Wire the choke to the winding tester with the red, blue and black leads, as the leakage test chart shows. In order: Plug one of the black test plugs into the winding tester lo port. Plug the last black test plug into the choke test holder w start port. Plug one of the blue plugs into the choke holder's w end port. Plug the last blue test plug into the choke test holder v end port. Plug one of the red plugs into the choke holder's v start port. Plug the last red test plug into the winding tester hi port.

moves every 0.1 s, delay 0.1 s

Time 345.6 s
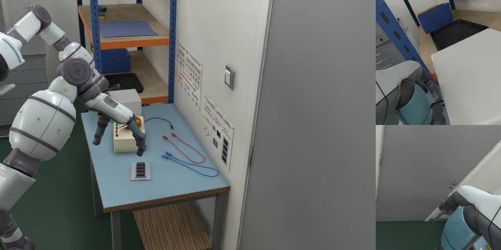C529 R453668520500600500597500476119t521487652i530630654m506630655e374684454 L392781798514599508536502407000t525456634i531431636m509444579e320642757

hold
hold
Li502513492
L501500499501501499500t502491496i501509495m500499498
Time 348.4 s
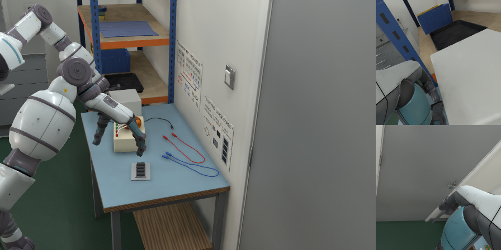C529 R453668520500600500597500476119t521487652i530630654m506630655e374684454 L392781798514599508536503407000t525457635i527430636m509444578e321641757

hold
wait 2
L501500500
L502500500
L503500500
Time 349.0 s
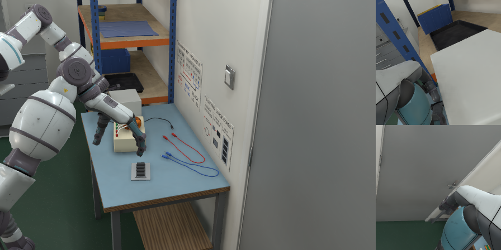C529 R453668520500600500597500476119t521487652i530630654m506630655e374684454 L393781798514599508536503407000t525457635i528431636m509444578e321641757

L504500500t501490495i501510495m500500501
L504500501t502488494i502511494
L500501500t502486492i503513492
Lt502486493
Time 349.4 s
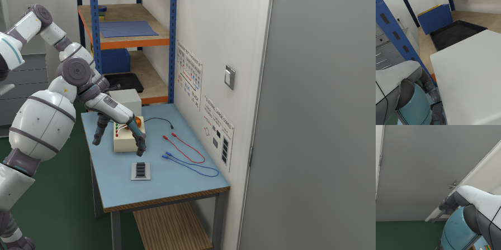C529 R453667520500600500597500476119t521487652i530630654m506630655e374684454 L393781798514599509536503407000t525457635i527430636m509444578e321641757

hold
L501500500i499514491
hold
hold
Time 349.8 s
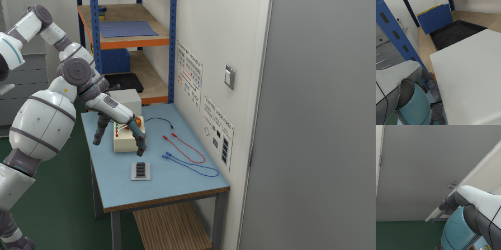C529 R453668520500600500597500476119t521487652i530630654m506630655e374684454 L393781798514599508536503407000t524456634i529430636m509444579e321641757

Lt502490495i502509495m500500499
Lt502491496i502508496
hold
Li501508495
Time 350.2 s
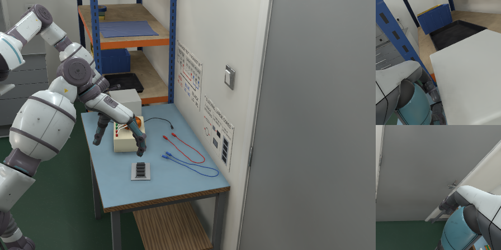C529 R453668520500600500597500476119t521487652i530630654m506630655e374684454 L393781798514599508536503407000t525457635i528430636m509444578e322641757

Lm500500501
L499500500
L496500498
L492500497501500498500
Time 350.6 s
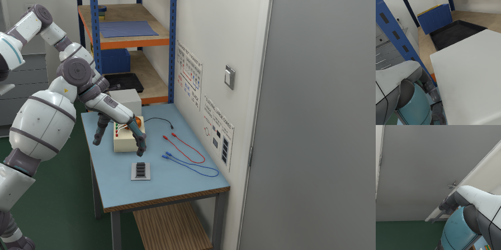C529 R453668520500600500597500476119t521487652i530630654m506630655e374684454 L393781798514599508536503407000t525456635i527430636m509444579e321641757

L489502497503500493500
L487504497505500488500
L486506496506500485500t502491495i502509495
L488506496506500485500e483504499
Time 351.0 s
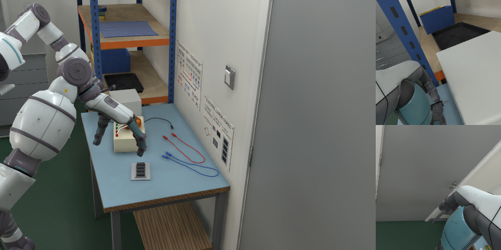C529 R453668520500600500597500476119t521487652i530630654m506630655e374684454 L389782797523597512536503407000t525457635i527430636m509444579e318640757

L492504497t501490495i502510494
L498502499501500496500t501491496i501509495
L501500500
hold
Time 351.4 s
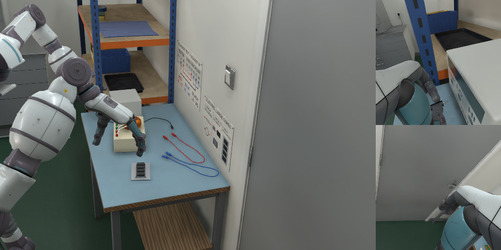C529 R453667520500600500597500476119t521486652i530630654m506630655e374684454 L387783797536592516536502407000t525457635i527430636m509444579e313641757

Li502508495
L501500501499500502500
L502500503498500505500
L504501504498500507500
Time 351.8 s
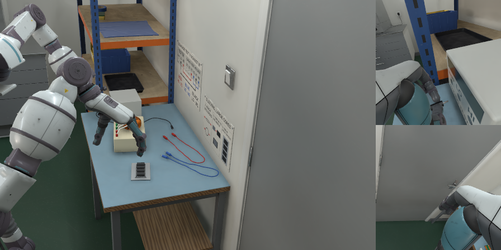C529 R453668520500600500597500476119t521487652i530630654m506630655e374684454 L387783797535592516536502407000t525457635i528430636m509444579e314641757

L505501504497500508500
L505502504497500508500
L505501505497499508500
L505501504498499508500
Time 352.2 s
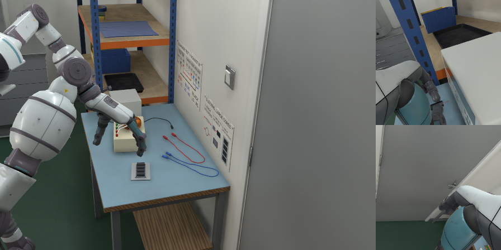C529 R453668520500600500597500476119t521487652i530630654m506630655e374684454 L388784798526596513536503407000t525457635i528430636m509444579e318641757

L505500504497500508500
L504501503498500506500
L504500503
L504500502
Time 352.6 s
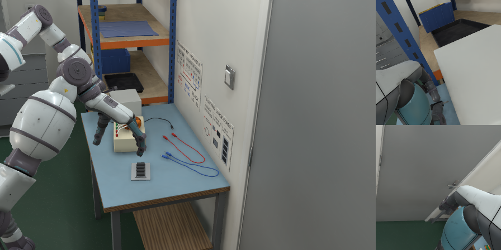C529 R453668520500600500597500476119t521487652i530630654m506630655e374684454 L389784800516598510536503407000t525457635i528430636m509444579e322642757

L504500502
L504500501
L504500501
L504500501
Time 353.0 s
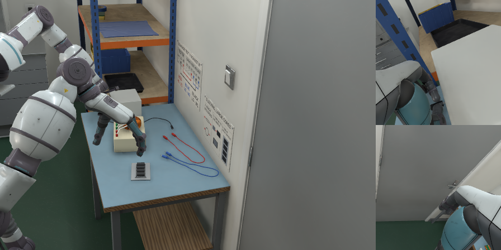C529 R453668520500600500597500476119t521487652i530630654m506630655e374684454 L391784800515598510537504407000t525457635i528430636m509444579e323643757

L503500501
L503500501
hold
L503500501
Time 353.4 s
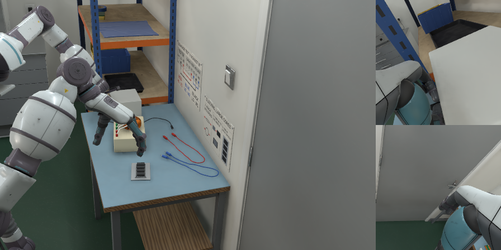C529 R453668520500600500597500476119t521487652i530630654m506630655e374684454 L392784801515598510537504407000t525457635i528430636m509444579e324643757

L504500501t501490495i501510495
L500500500t502487493i502512493
hold
hold
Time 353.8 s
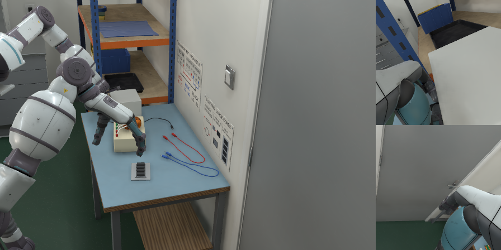C529 R453667520500600500597500476119t521487652i530630654m506630655e374684454 L392784801515598510536504407000t524457635i527430636m509444579e324643757

Li502513493
hold
hold
L497500498t502488493i501511493
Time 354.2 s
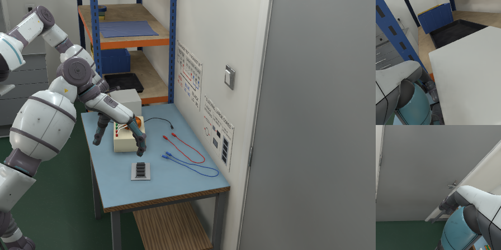C529 R453668520500600500597500476119t521487652i530630654m506630655e374684454 L392784801515598510536504407000t525457635i528430636m509444579e324643757

L493500496500500499500t502491495i501508495m500500499
L490501496502500494500
L488503497505500489500
L487504496506501486500i501509495
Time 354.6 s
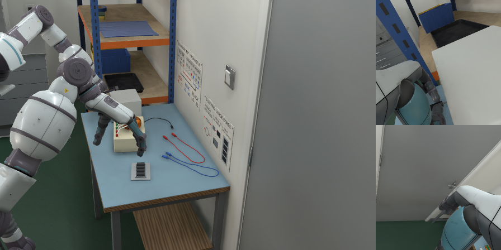C529 R453668520500600500597500476119t521487652i530630654m506630655e374684454 L390784800518598511537503407000t525457635i527430636m509444578e322642757

L488503496506501486500m500500501e478505500
L493502497504500491500e481507500
Li501508496
Lt501490495i502509495
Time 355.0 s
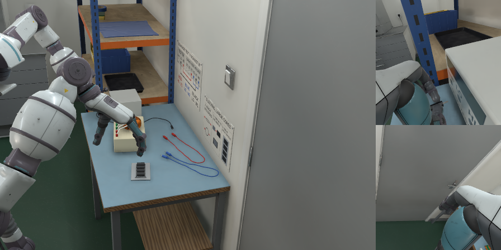C529 R453667520500600500597500476119t521487652i530630654m506630655e374684454 L387785799535592517537504407000t525457635i527431636m509444579e315643757

Lt501491496i502508496
hold
L499500500
L499500500
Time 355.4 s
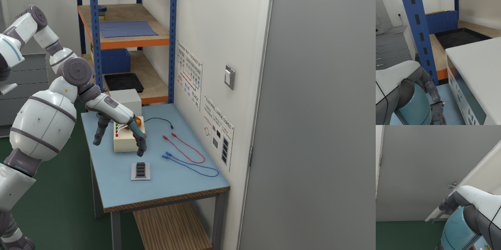C529 R453668520500600500597500476119t521487652i530630654m506630655e374684454 L387785799535592518537504407000t525457634i528431636m509444579e315643757

L502498500499500502500
L505497500498500505500
L507496501498499507500
L507496501498499507500
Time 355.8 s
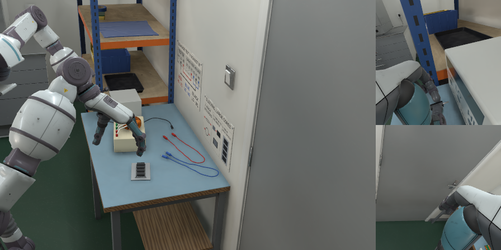C529 R453667520500600500597500476119t521487652i530630654m506630655e374684454 L387785799532593517537504407000t525457634i528430636m509444579e315643757

L506495500498499506500
L505495500498499506500
L505497501498499505500
L505499502
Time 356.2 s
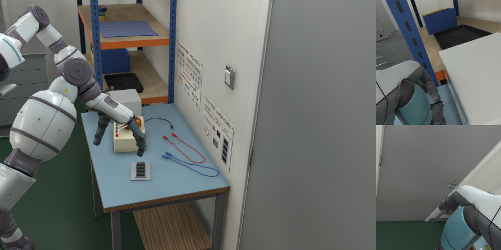C529 R453668520500600500597500476119t521487652i530630654m506630655e374684454 L389783799524596515538505408000t525457634i528430636m509444579e318643757

L505500501
L505500501
L505499501
L503499502
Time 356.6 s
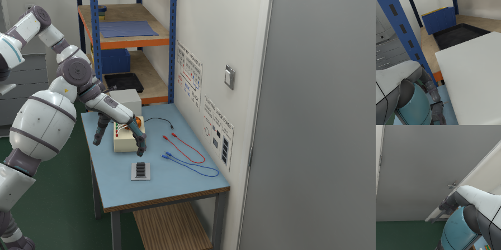C529 R453668520500600500597500476119t521487652i530630654m506630655e374684454 L391783799521597514538505408000t525457634i528430636m509444579e320643757

L502500502
L502501501
L502500501
L502499501
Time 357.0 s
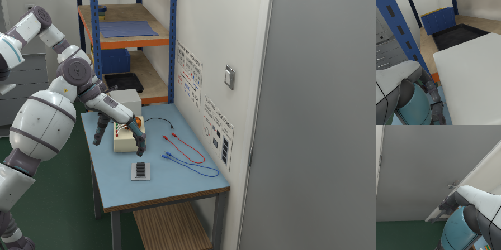C529 R453668520500600500597500476119t521487652i530630654m506630655e374684454 L392783800521597514538505408000t525457634i528430636m509444579e320643757

L503499501t502490495i501509495
L504500501t502489495i501510494
L500500500t503487494i502512493
L499501500t502486493
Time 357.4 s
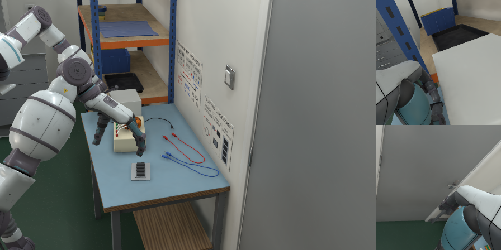C529 R453667520500600500597500476119t521487652i530630654m506630655e374684454 L393783800521597514538505408000t524457634i527430636m509444579e321644757

hold
Lt502487493
Li501513492
hold
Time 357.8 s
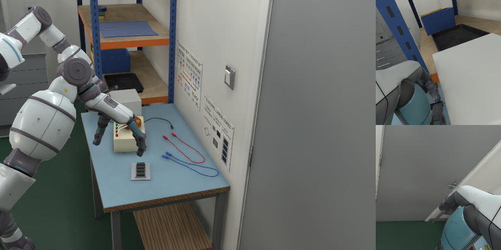C529 R453668520500600500597500476119t521487652i530630654m506630655e374684454 L393783800521597514538505408000t525456634i529430636m509444579e320643757

Lt502488494i502511493
Lt501490495i502509495m500500499
Lt501491495i501508495
L499500499
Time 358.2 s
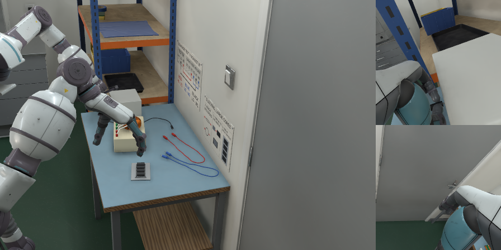C529 R453668520500600500597500476119t521487652i530630654m506630655e374684454 L393783800521597514538505408000t525457635i527430636m509444579e320643757

L498500498
L497500498t501491496
L498501499500500501500
hold
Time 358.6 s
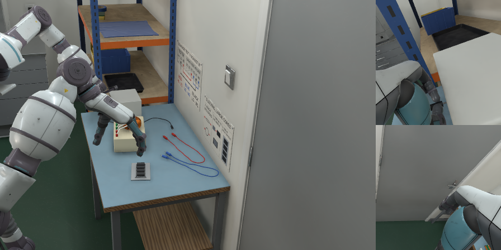C529 R453668520500600500597500476119t521487652i530630654m506630655e374684454 L392783799521597514538505408000t525457634i527430636m509444578e320643757

hold
hold
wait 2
L501500499
hold
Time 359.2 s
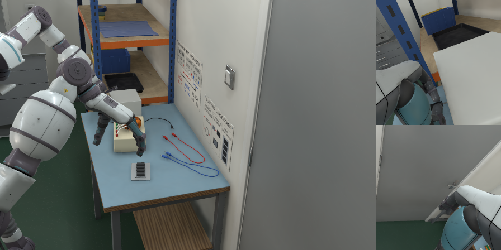C529 R453668520500600500597500476119t521487652i530630654m506630655e374684454 L392783799520597514538505408000t525457634i527430636m509444578e320643757

hold
hold
L500500501
L499500502
L500500502500500499500
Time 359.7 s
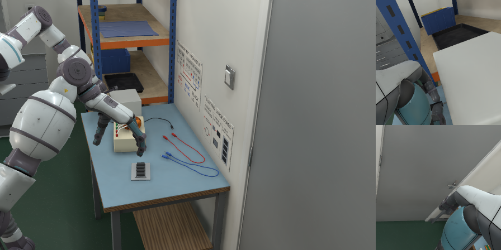C529 R453668520500600500597500476119t521487652i530630654m506630655e374684454 L392783799520597514538505408000t525457634i527430636m509444578e321643757

L501500501
L502500501
L502500501
L502500501
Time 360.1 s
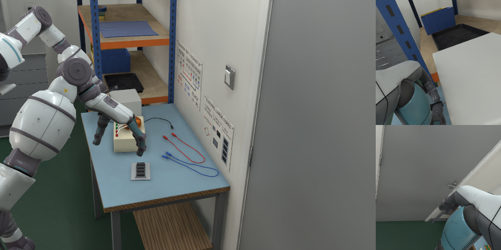C529 R453668520500600500597500476119t521487652i530630654m506630655e374684454 L393783800521597514538505408000t525457634i527430636m509444578e321643757

L503500501
hold
L500500500t501490495i502510494m500500501
Lt502488494i503511493
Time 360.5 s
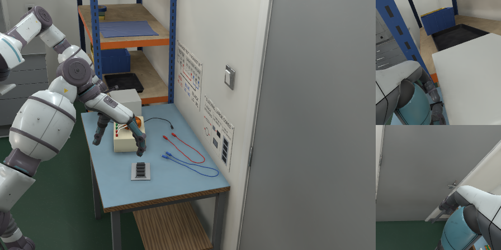C529 R453667520500600500597500476119t521487652i530630654m506630655e374684454 L393783800521597514538505408000t524457634i527430636m509444578e321644757

hold
hold
Li500511494
hold
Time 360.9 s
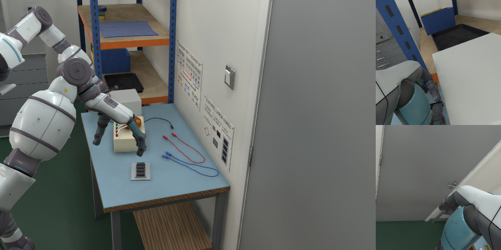C529 R453668520500600500597500476119t521487652i530630654m506630655e374684454 L393783800521597514538505408000t525457634i529430636m509444579e321643757

hold
Lt502491496i502508495m500500499
hold
L498500499
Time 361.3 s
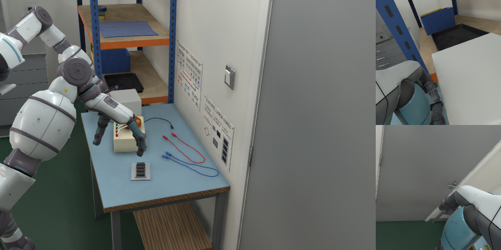C529 R453668520500600500597500476119t521487652i530630654m506630655e374684454 L393783800521597514538505408000t524457634i527430636m509444578e321643757

L495500498
L493501497498500497500
L492502498496500491500
L492504499494500486500
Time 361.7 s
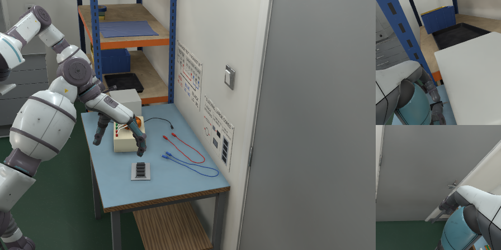C529 R453668520500600500597500476119t521487652i530630654m506630655e374684454 L391783799524596512538502408000t525457634i528430636m509444578e320643757

L492504498493500485500i501509495m500500501
L493503498495500489500t502489494i502511494
L496501499497500494500t502487494i502512494
Lt501489494i502511494
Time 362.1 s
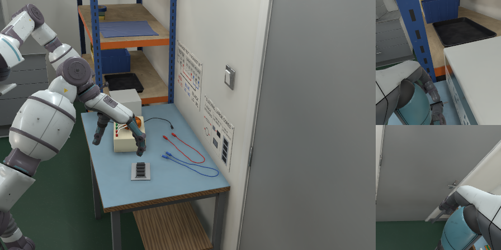C529 R453667520500600500597500476119t521487652i530630654m506630655e374684454 L389785798540592505538488408000t525457634i528430636m509444579e312641757

L501500500t501491496i501508495m500500499
hold
L501500500500500501500
L502498501499500503500
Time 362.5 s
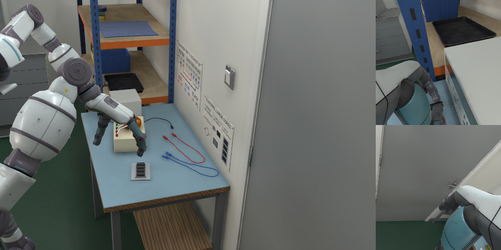C529 R453668520500600500597500476119t521487652i530630654m506630655e374684454 L389785798540591504538487408000t525457634i528430636m509444578e311641757

L504496501498500505500
L506496502498499506500
L506497502498499506500
L506498502
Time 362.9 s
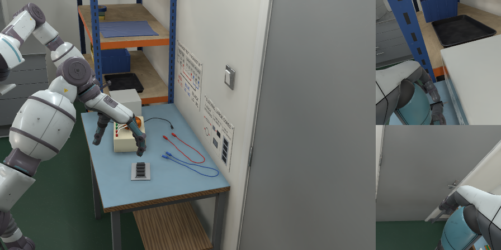C529 R453668520500600500597500476119t521487652i530630654m506630655e374684454 L390783799534594502539488409000t525457634i528430636m509444578e313640757

L505499502
L503500501
L503500501
L503500501
